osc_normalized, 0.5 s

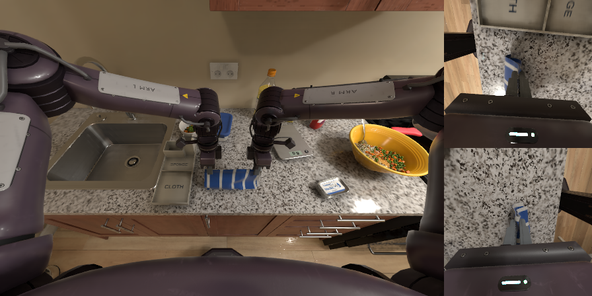R 431 -132 79, -15 0 -99, -99 0 15, 6. L 432 45 80, -16 0 -99, 99 0 -16, 2. Base. Head 0 50. Camera 134 -1 575, 64 0 -77, 0 -100 0

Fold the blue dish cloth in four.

[0.167, 0.007, -0.107, 0.003, 0.151, 0.002, 0.87, 0.166, 0.002, -0.107, 0.004, 0.148, 0.000, 1.00, 0.000, 0.000, 0.000, 0.000, 0.000]
